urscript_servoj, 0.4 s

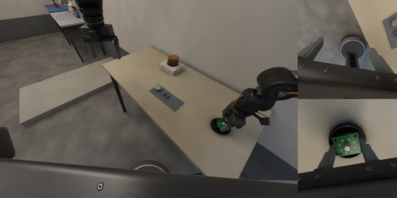R joints 116 57 -129 131 -69 0 -90, 385 -375 38, 0 0 -100, -93 36 0, 57. L joints 132 19 -122 78 -84 41 140, 571 240 297, 0 0 -100, 0 -100 0, 110. Torso joints 705. Camera 126 6 535, 63 4 -78, 7 -100 0
servoj([2.0209, 0.9997, -2.2531, 2.2880, -1.1956, -0.0072, -1.5680]) # right
rq_move(123) # right
servoj([2.3011, 0.3331, -2.1316, 1.3691, -1.4627, 0.7207, 2.4474]) # left
rq_move(0) # left
set_torso([0.705])

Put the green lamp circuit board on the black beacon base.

servoj([2.0046, 0.9990, -2.2550, 2.2818, -1.1870, -0.0223, -1.5742]) # right
rq_move(145) # right
servoj([2.2999, 0.3305, -2.1334, 1.3646, -1.4628, 0.7222, 2.4447]) # left
